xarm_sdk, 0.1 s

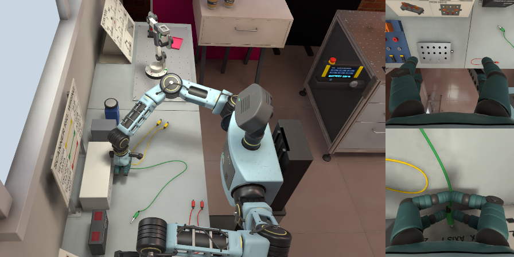R 527 -133 29, -6 0 -100, 15 99 -1, 0, tips 19 -4 108, 19 6 109, -19 10 106, -19 -12 107. L 396 427 387, 0 0 -100, 0 -100 0, 112, tips 19 66 131, 19 -66 131, -19 -66 131, -19 66 131. Base. Camera 390 742 1358, -11 -64 -76, -99 6 9
right.set_servo_cartesian([527.2, -133.0, 29.1, -179.4, -3.3, 171.4])
right.set_gripper_position(0)
right.move_thumb(18.6, -3.8, 107.9)
right.move_index(18.6, 6.1, 108.6)
right.move_middle(-18.6, 10.3, 106.2)
right.move_ring(-18.6, -12.5, 107.0)
left.set_servo_cartesian([395.7, 427.4, 387.1, 179.9, 0.0, 0.1])
left.set_gripper_position(850)
left.move_thumb(18.6, 66.1, 131.1)
left.move_index(18.6, -66.1, 131.0)
left.move_middle(-18.6, -66.1, 131.0)
left.move_ring(-18.6, 66.1, 131.0)
base.move(0.0, 0.0, 0.0)

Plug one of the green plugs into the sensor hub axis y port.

right.set_servo_cartesian([542.6, -133.7, 29.0, -179.4, -3.3, 174.4])
right.move_thumb(18.6, 10.0, 94.9)
right.move_index(18.6, -14.9, 86.5)
right.move_middle(-18.6, -8.1, 89.2)
right.move_ring(-18.6, 7.6, 88.2)
left.set_servo_cartesian([396.3, 427.5, 386.7, 179.9, 0.1, 0.0])
